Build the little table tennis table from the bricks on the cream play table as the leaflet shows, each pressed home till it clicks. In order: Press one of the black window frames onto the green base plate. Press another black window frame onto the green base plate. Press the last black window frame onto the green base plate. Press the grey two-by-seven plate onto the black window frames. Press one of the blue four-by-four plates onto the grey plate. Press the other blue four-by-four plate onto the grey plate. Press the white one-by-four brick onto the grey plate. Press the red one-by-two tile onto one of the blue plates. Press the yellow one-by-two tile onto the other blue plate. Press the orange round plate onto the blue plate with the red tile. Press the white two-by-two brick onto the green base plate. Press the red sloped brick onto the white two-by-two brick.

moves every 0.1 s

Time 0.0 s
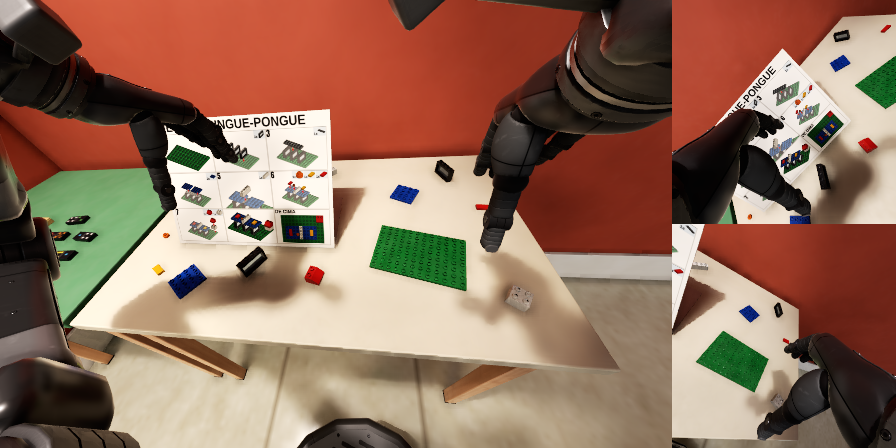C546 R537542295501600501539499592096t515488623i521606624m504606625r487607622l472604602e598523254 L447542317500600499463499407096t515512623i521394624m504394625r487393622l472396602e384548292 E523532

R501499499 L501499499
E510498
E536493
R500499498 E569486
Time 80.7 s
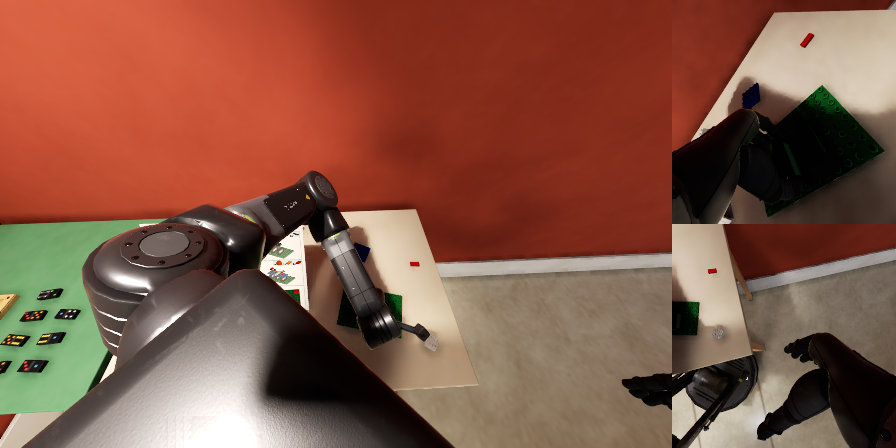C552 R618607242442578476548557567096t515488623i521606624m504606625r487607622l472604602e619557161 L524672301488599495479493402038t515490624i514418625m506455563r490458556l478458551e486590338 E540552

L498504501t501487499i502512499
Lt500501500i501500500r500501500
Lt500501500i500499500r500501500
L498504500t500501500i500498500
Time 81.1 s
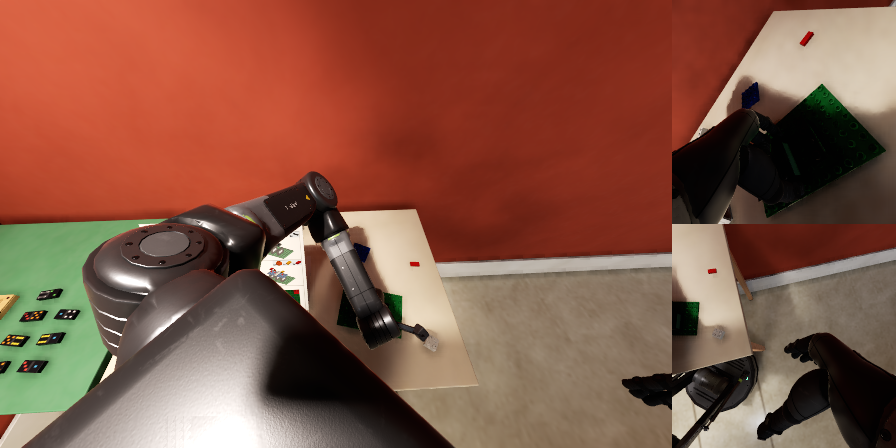C552 R618607242442578476548557567096t515488623i521606624m504606625r487607622l472604602e619557161 L524673300488599495480492402042t515493624i514416625m506455563r490458556l478458551e486590337 E540552

Lt500501500i500498500
Lt500504500i500496500m500500501
L499499500t500509500i500491500m500501505r500502503l500501501
Lt500507500i500493500m500500506r500501506l501502505
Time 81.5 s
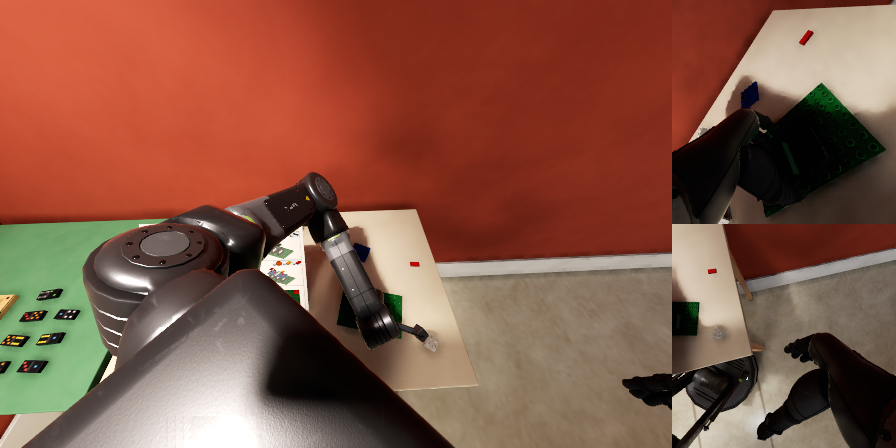C552 R618607242442578476548557567096t515488623i521606624m504606625r487607622l472604602e619557161 L524674300488599495479492402051t515499624i514409625m506456566r490460558l478459551e486590337 E540552

Lt500503500m500500506r500501505l500501504
Lm500500506l500501506
Lm500501505r500500502l500501504
Lr500500502l501501503
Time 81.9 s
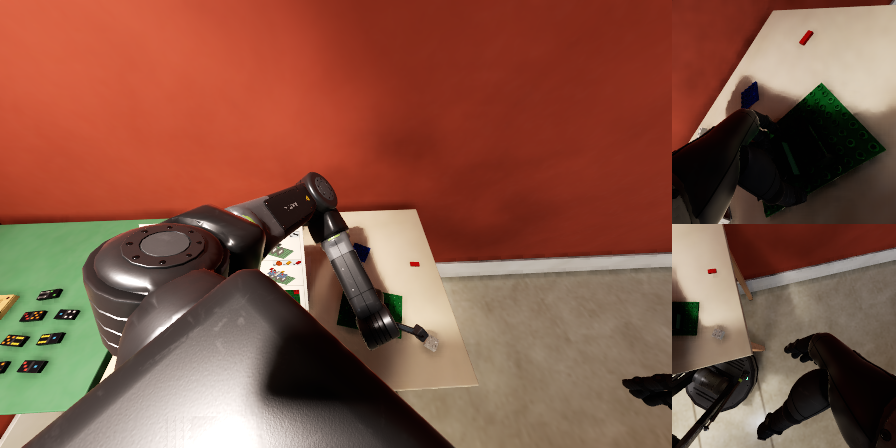C552 R618607242442578476548557567096t515488623i521606624m504606625r487607622l472604602e619557161 L524674300488599495479492402053t515500624i514407625m506456573r490460563l478461558e486590337 E540552

L499495500r500500502
L499488500r500500502l500500501
L500479500r500500502l500500501
L500471500e502486507
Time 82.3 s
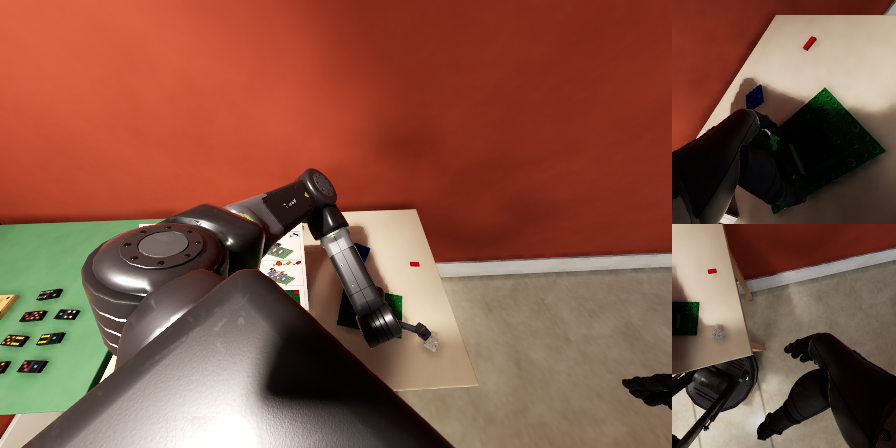C552 R618607242442578476548557567096t515488623i521606624m504606625r487607622l472604602e619557161 L524668300488599495479492402053t515500624i514407625m506457574r490460565l478461559e485589338 E540552

L499465504r500500501e500481510
L497463509500499500500e495478512
L495467518500496500500e488478513
L493472527500491500500
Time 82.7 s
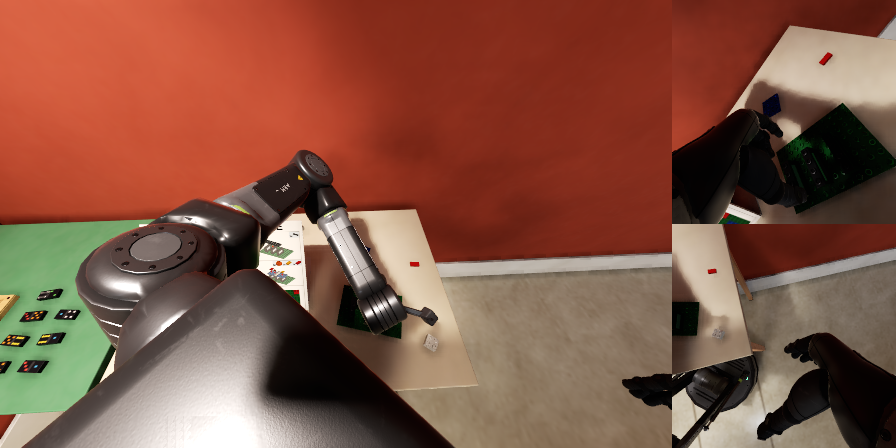C552 R618607242442578476548557567096t515488623i521606624m504606625r487607622l472604602e618557161 L523656304488599495481492402053t515500624i514407625m506457574r490460566l479461560e483581343 E540552

L491478535500488500500
L490482540500487500500
L489483542501487500500
L489483542501487499500e470479510
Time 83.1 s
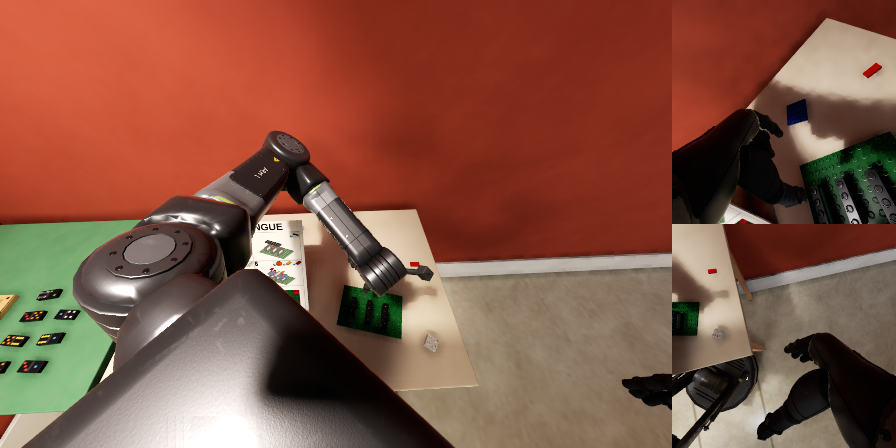C552 R618607242442578476548557567096t515488623i521606624m504606625r487607622l472604602e619557161 L520648318489599493499493400053t515500624i514407625m506457574r490460566l479461560e472573348 E540552

L489482542501487499500e472478508
L490483543501487500500e473479507
L490484543500488500500
L489484543500487500500
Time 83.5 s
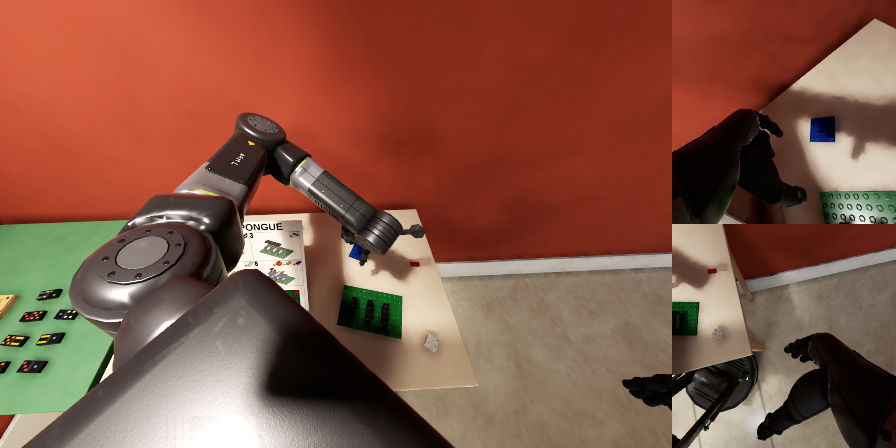C552 R618607242442578476548557567096t515488623i521606624m504606625r487607622l472604602e619557161 L517641335491599492516493402053t515500624i514407625m506457574r490460566l479461560e461565351 E540552

L488484542501487499500
L489483541501487499500
L488483540501487500500
L487484538501487500500e485487500
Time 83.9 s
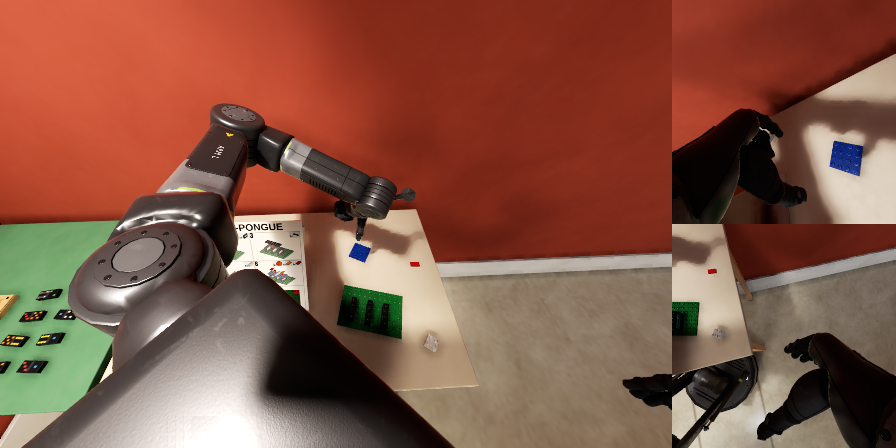C552 R618607242442578476548557567096t515488623i521606624m504606625r487607622l472604602e619557161 L513634352494599491534494406053t515500624i514407625m506457574r490460566l479461560e452560351 E540552

L483487535501487500500
L476490532501488500500
L469493525501488501500
L462495519501487502500
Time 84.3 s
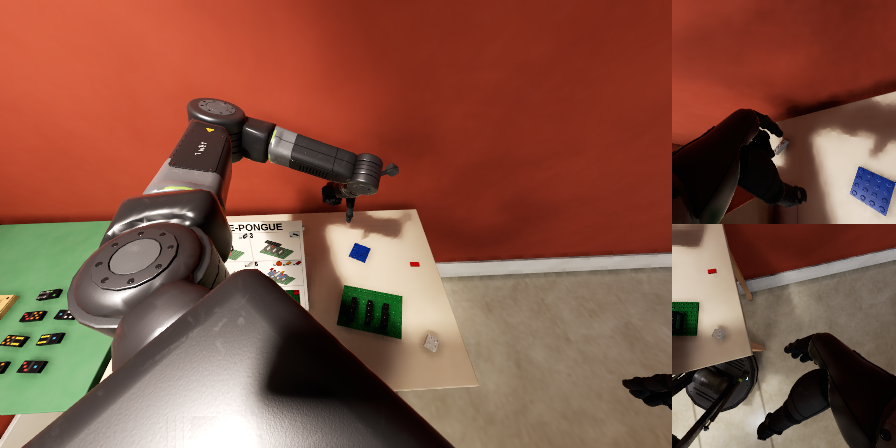C552 R618607242442578476548557567096t515488623i521606624m504606625r487607622l472604602e619557161 L504631365495599491550495413053t515500624i514407625m506457574r490460566l479461560e444557350 E540552

L458497515501487502500
L455498513501487502500
L454498513501487502500e469495490
L454498513501487502500e470495489
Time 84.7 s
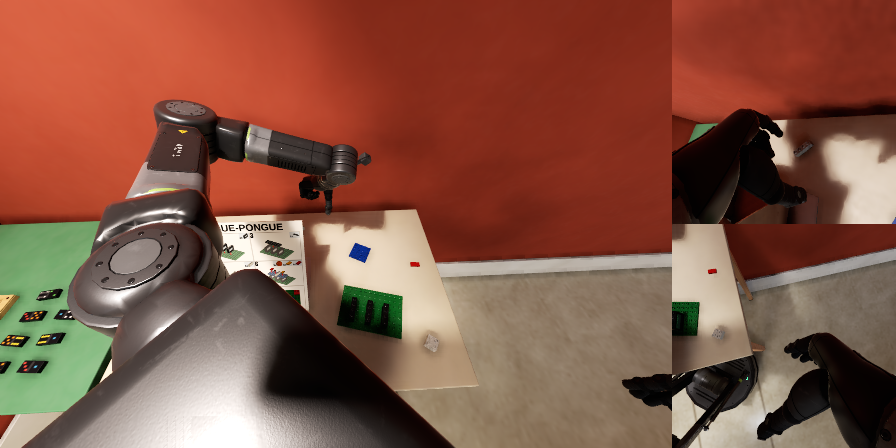C552 R618607242442578476548557567096t515488623i521606624m504606625r487607622l472604602e619557161 L487630371494599491565497424053t515500624i514407625m506457574r490460566l479461560e432556347 E540552

L457498513501488502500e473496489
L460500512500489502500e478498490
L467499510500491501500e484497492
L476499507500493501500
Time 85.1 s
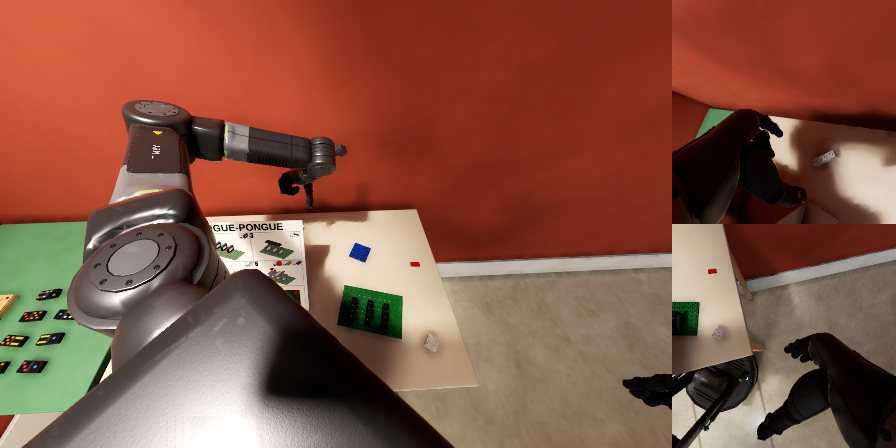C552 R618607242442578476548557567096t515488623i521606624m504606625r487607622l472604602e619557161 L471629376493599490576499435053t515500624i514407625m506457574r490460566l479461560e423554342 E540552

L485498504501495501500
L493499502
hold
hold
hold
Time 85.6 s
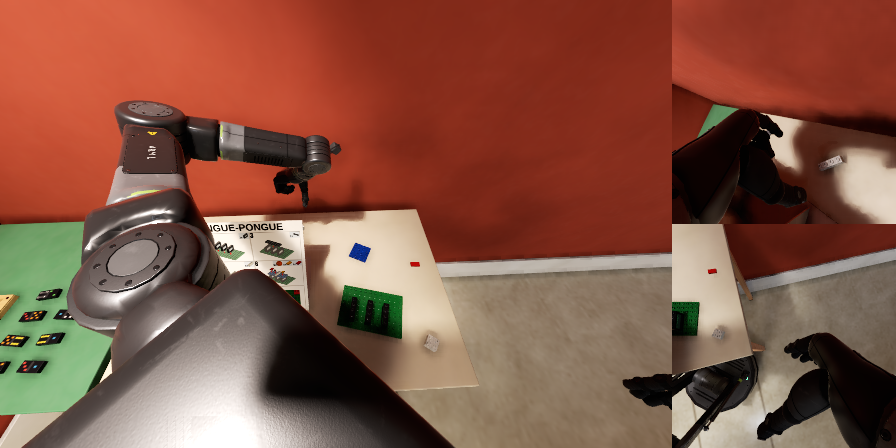C552 R618607242442578476548557567096t515488623i521606624m504606625r487607622l472604602e619557161 L467629377493599491579500438053t515500624i514407625m506457574r490460566l479461560e421554341 E540552

hold
hold
L500499499
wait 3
B497503500
B490511500
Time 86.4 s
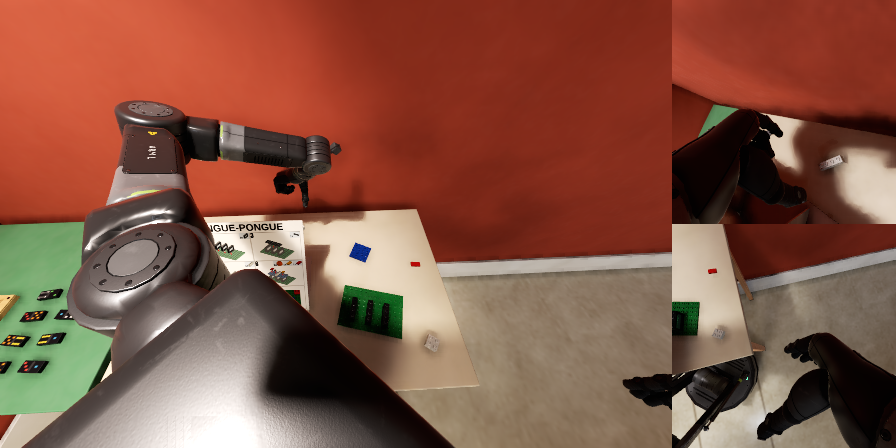C552 R618607242442578476548557567096t515488623i521606624m504606625r487607622l472604602e618557161 L467629377493599491579500438053t515500624i514407625m506457574r490460566l479461560e420554341 E540552

B480522500
L495500499 B471532500
B464539500
B462542500
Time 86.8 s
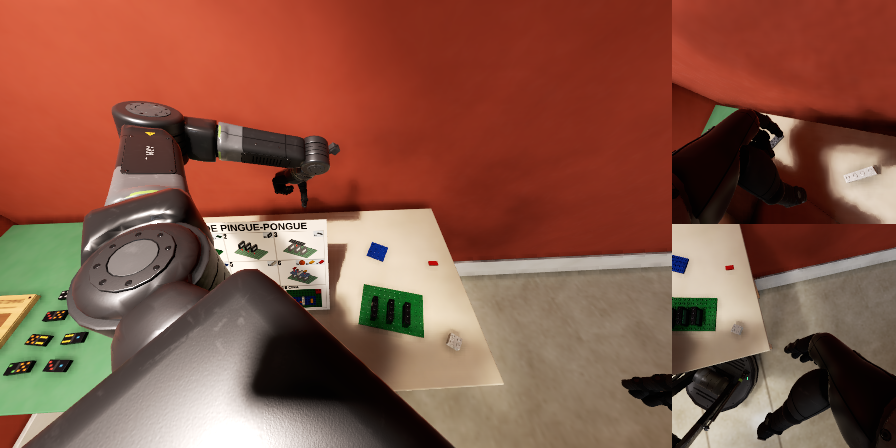C552 R617607242442578476548557567096t515488623i521606624m504606625r487607622l472604602e621557160 L466629376493599491579500438053t515500624i514407625m506457574r490460566l479461560e423554341 E540552

B463541501
B469535501
B476526500
B487514500
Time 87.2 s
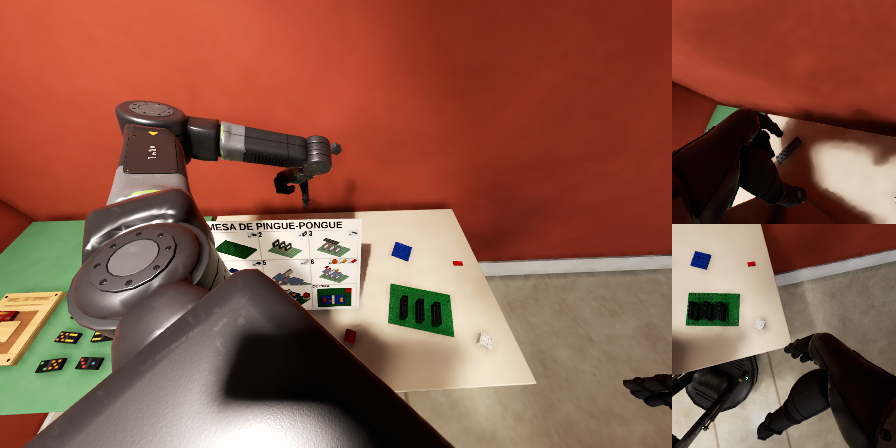C552 R619606242443578476548556567096t515488623i521606624m504606625r487607622l472604602e621557160 L468629376494599491579499438053t515500624i514407625m506457574r490460566l479461560e424554341 E540552

hold
hold
hold
hold
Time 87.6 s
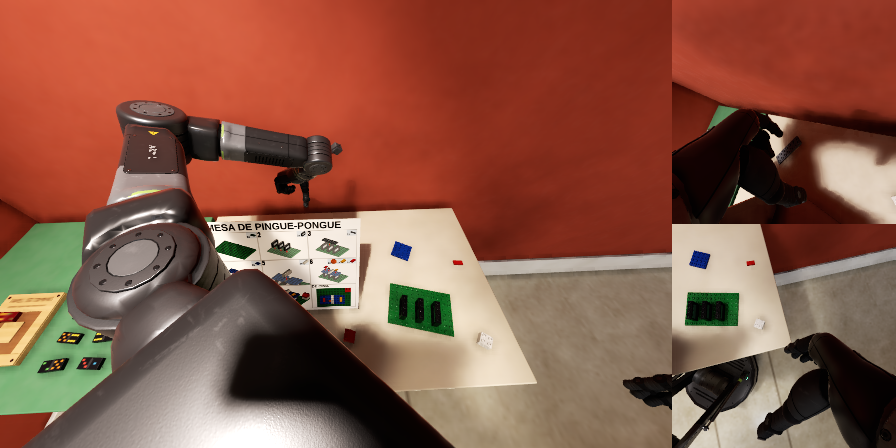C552 R618608242442578476548557567096t515488623i521606624m504606625r487607622l472604602e618557161 L468629377493599491579500438053t515500624i514407625m506457574r490460566l479461560e421554342 E540552

hold
hold
hold
hold
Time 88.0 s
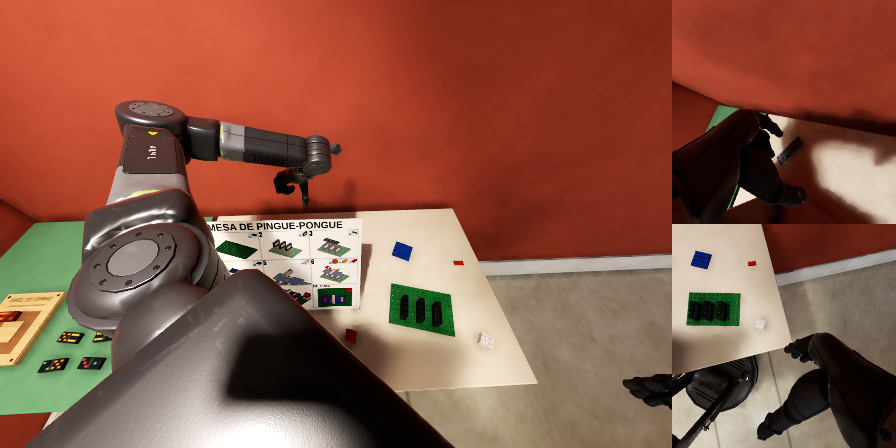C552 R618607242442578476548557567096t515488623i521606624m504606625r487607622l472604602e619557161 L468629377493599491579500438053t515500624i514407625m506457574r490460566l479461560e422554341 E540552

hold
L496502500t500498500i500504500
L489505500500499500500t500492500i500510500
L482508500500498500500t500489500i500514500
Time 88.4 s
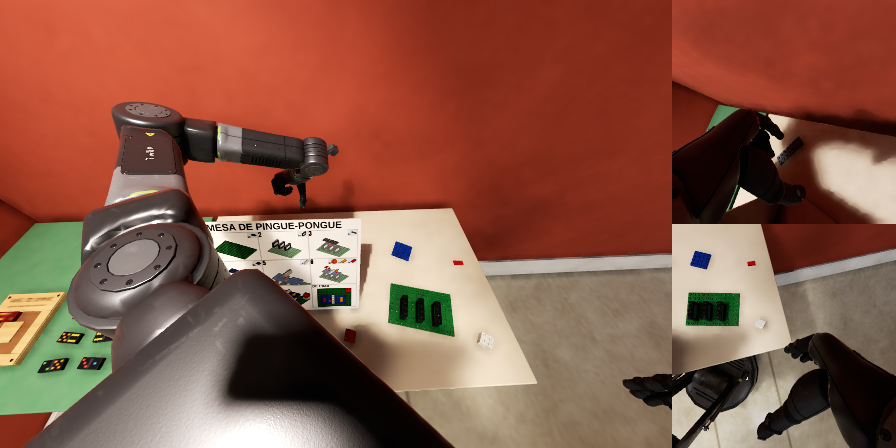C552 R618607242442578476548557567096t515488623i521606624m504606625r487607622l472604602e619557161 L465630377493599491579500439048t515497625i514412625m506457574r490460566l479461560e420554341 E540552

L477511500500497500500t500489500i500507500
L474514499500497501500t500491500i500506500
L472516499500497501500t500497500i501505500
L471516499500497501500t501489499i502516499m500500498r500499498l500500498
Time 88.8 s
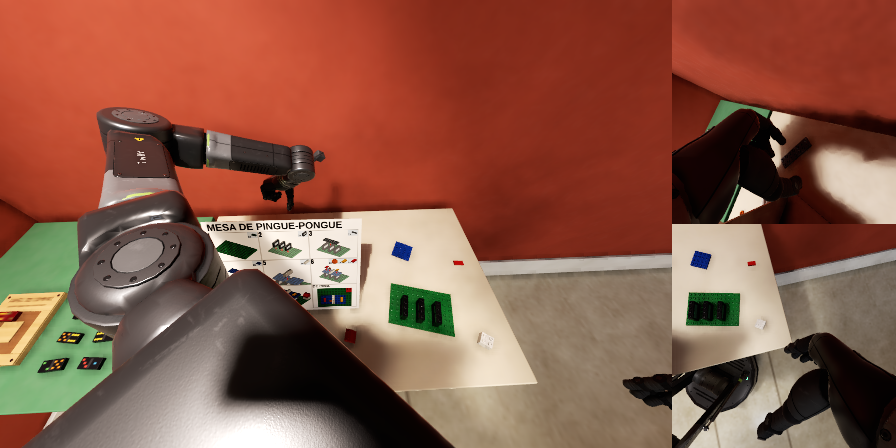C552 R618607242442578476548557567096t515488623i521606624m504606625r487607622l472604602e619557161 L456636377492599490581500442031t515486625i515422625m506457574r490460566l479461560e415555338 E540552

L470516500500497500500t500499500i500501500m500500501r500500501l501500500
L470516500500497500500t500492499i500505499m500500499r499500500
L470516500500497501500t500503500i499493500m500500501r500500501l500500501
L470517500500497501500
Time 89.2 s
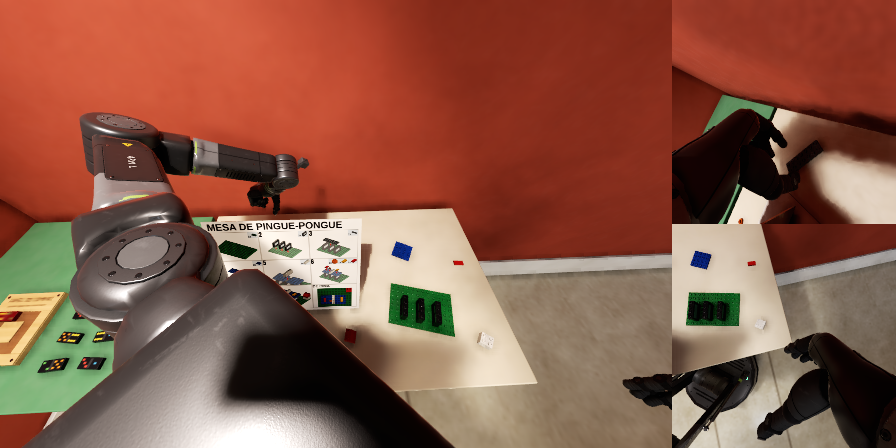C552 R618607242442578476548557567096t515488623i521606624m504606625r487607622l472604602e619557161 L442644377492599490584501446024t515481624i515426625m506457574r490460566l479461559e410556334 E540552

L471518500500497501500i500495501
L472518500500497501500
L474519500500497500500
L480521500500498500500
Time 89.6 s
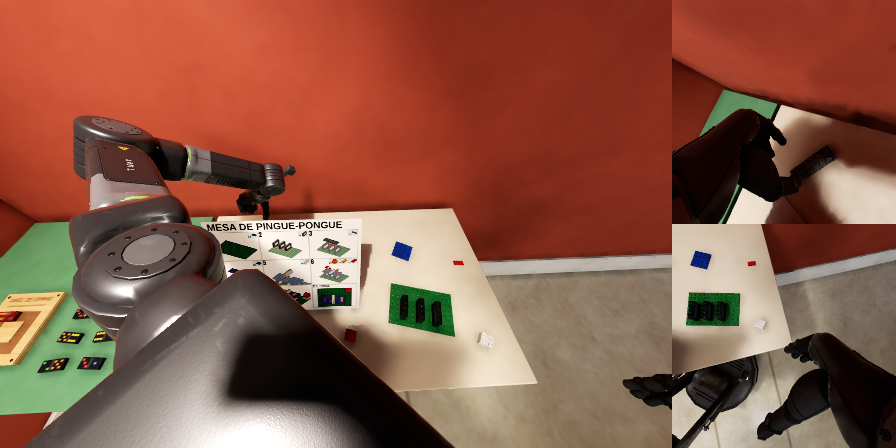C552 R618607242442578476548557567096t515488623i521606624m504606625r487607622l472604602e619557161 L433651377492599489586501449029t515483624i515423625m506457574r490460566l478461560e407556332 E540552

L486525500
L494526501
L498526501
L500521500
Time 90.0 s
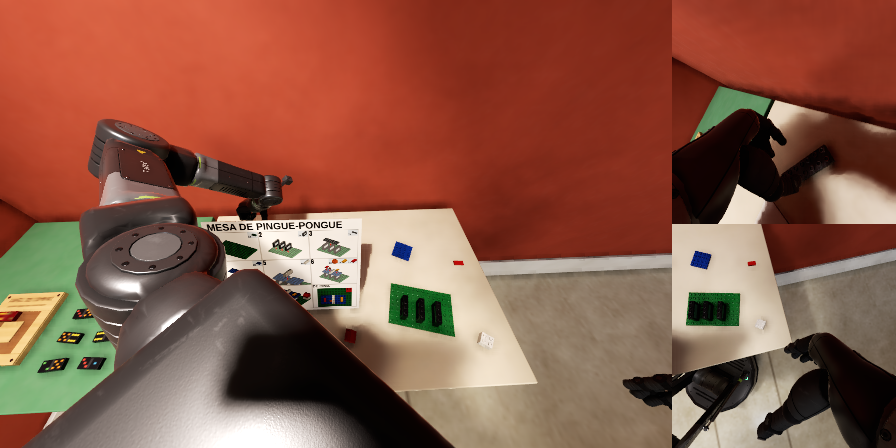C552 R618607242442578476548557567096t515488623i521606624m504606625r487607622l472604602e619557161 L429662377492599489586501450029t515484624i515423625m506457574r490460566l478461560e410559334 E540552

L500515499
L500507500e507502505
L500502499
L501499500
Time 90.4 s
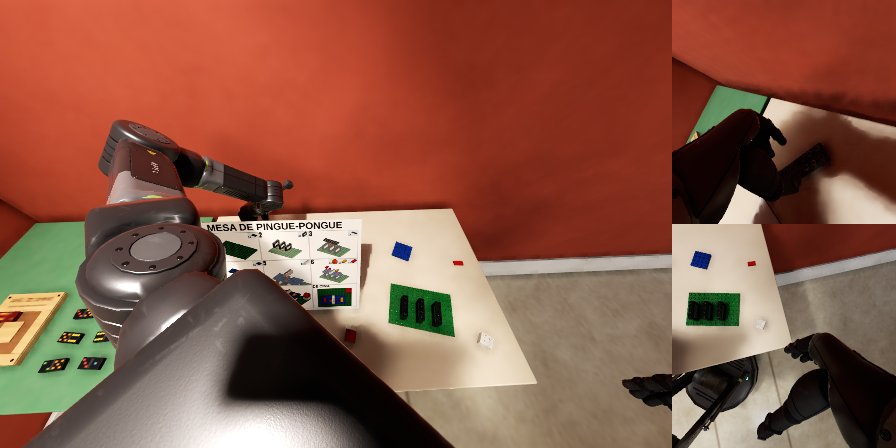C552 R618607242442578476548557567096t515488623i521606624m504606625r487607622l472604602e619557161 L429666377492599489586501450029t515484624i515423625m506457574r490460566l478461560e413561336 E540552

hold
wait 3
L501500500
L501502500
L500504500
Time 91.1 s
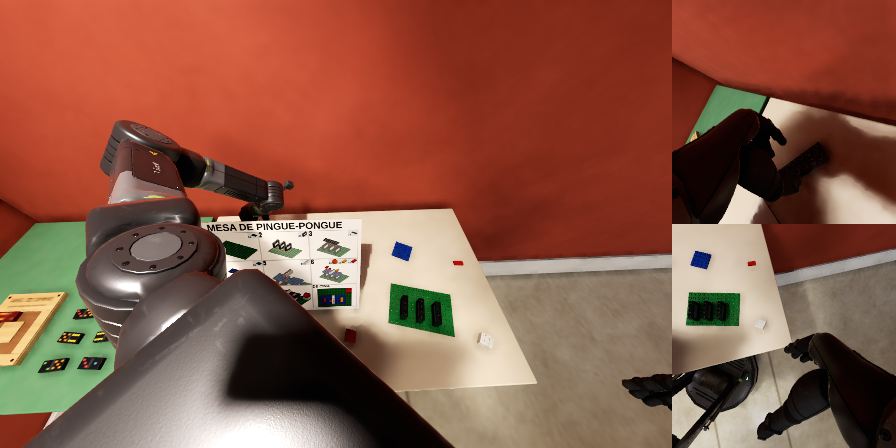C552 R618607242442578476548557567096t515488623i521606624m504606625r487607622l472604602e619557161 L429666377492599489586501450029t515484624i515423625m506457574r490460566l478461560e413561336 E540552

L500504500
L500504500
L500505499500499501500
L500506499
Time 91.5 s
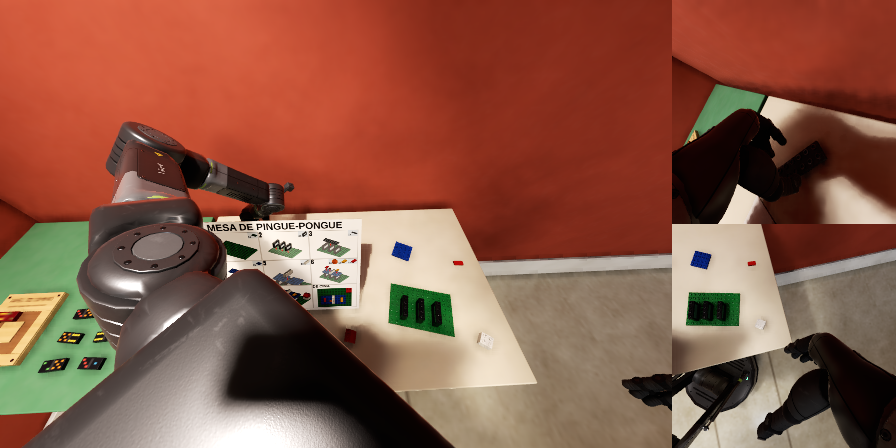C552 R618607242442578476548557567096t515488623i521606624m504606625r487607622l472604602e619557161 L429669377491599489587502450029t515484624i515423625m506457574r490460566l478461560e415562337 E540552

L501506499
L501506499
L500506499
L499505499
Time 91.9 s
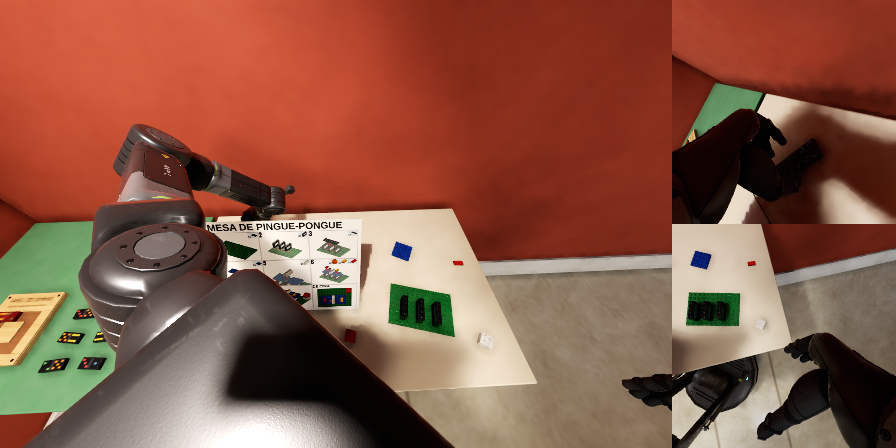C552 R618607242442578476548557567096t515488623i521606624m504606625r487607622l472604602e619557161 L429671377491599489587502450029t515484624i515423625m506457574r490460566l478461560e416564337 E540552

L499505500499500500500
L500505500
L501506500
L501506500
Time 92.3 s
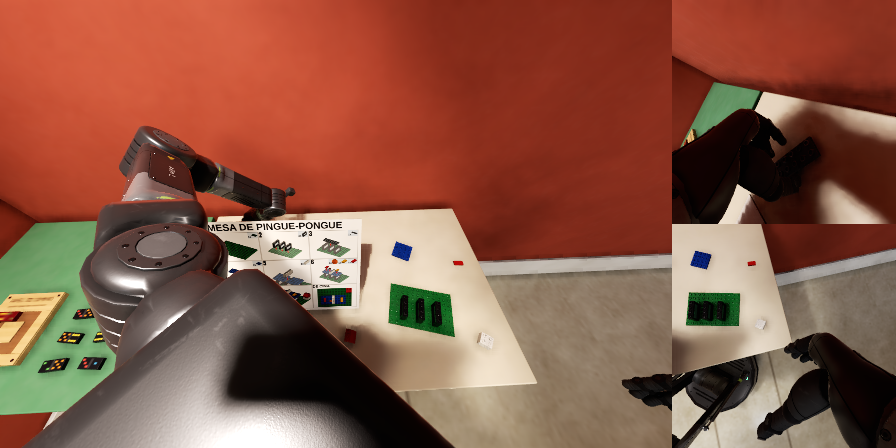C552 R618607242442578476548557567096t515488623i521606624m504606625r487607622l472604602e619557161 L429674377491599488587502450029t515484624i515423625m506457574r490460566l478461560e418565338 E540552

L500505500
L500505499
L500505499
L500505500
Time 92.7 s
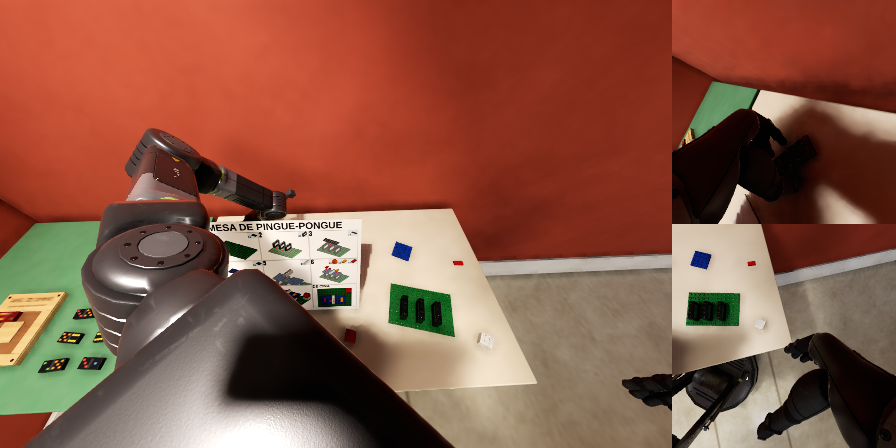C552 R618607242442578476548557567096t515488623i521606624m504606625r487607622l472604602e619557161 L429677377491599488587502450029t515484624i515423625m506457574r490460566l478461560e419566339 E540552

L501505501
L501504500
L500499499
hold
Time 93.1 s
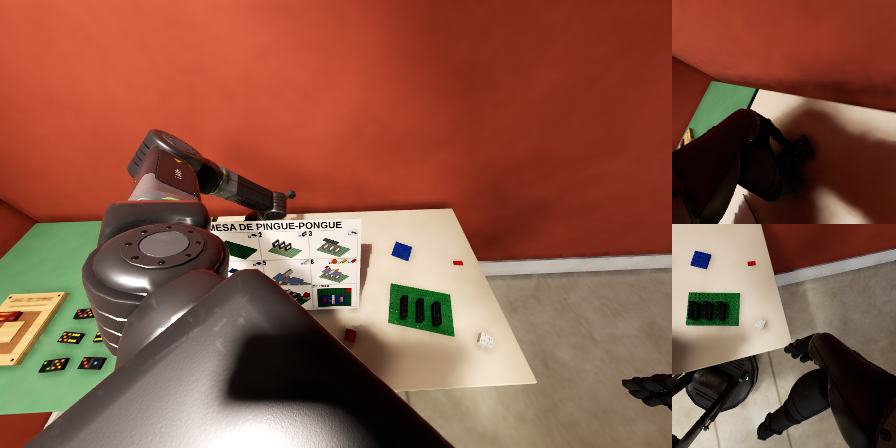C552 R618607242442578476548557567096t515488623i521606624m504606625r487607622l472604602e619557161 L429677377491599488587501450028t515483624i515423625m506457574r490460566l478461560e420567339 E540552

hold
L500499500
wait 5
L500500500
hold
L500501500
hold
L500501499
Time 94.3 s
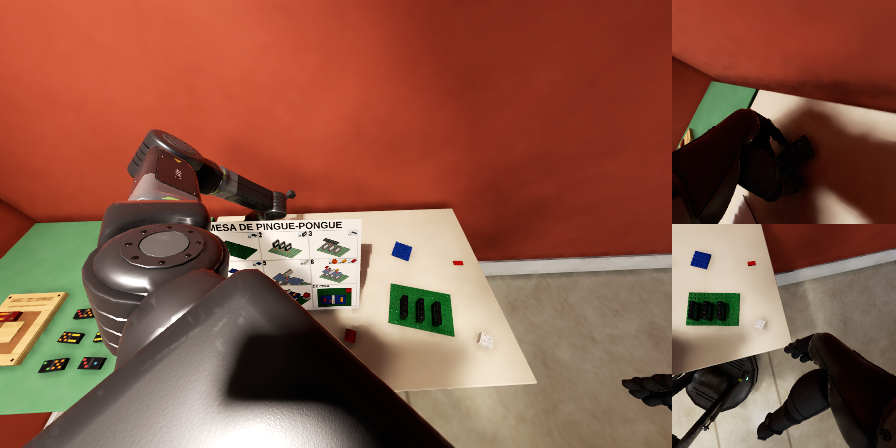C552 R618607242442578476548557567096t515488623i521606624m504606625r487607622l472604602e619557161 L429677377491599488587501450029t515484624i515423625m506457574r490460566l478461560e420567339 E540552

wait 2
Lt500498501i500502500
Lt500495500i500505500
Li500505500
L499500500t501495500i500505500
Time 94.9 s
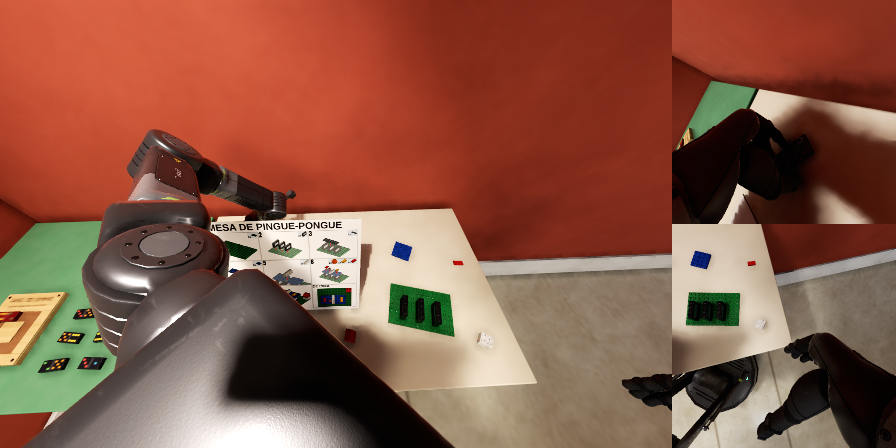C552 R618607242442578476548557567096t515488623i521606624m504606625r487607622l472604602e619557161 L429677377492599488587501450024t514481624i515428626m506457574r490460566l478461560e419567339 E540552

L499500500t501495500i500505500
Li500505500
Lt500495500i499505500
Lt500495500i500505500
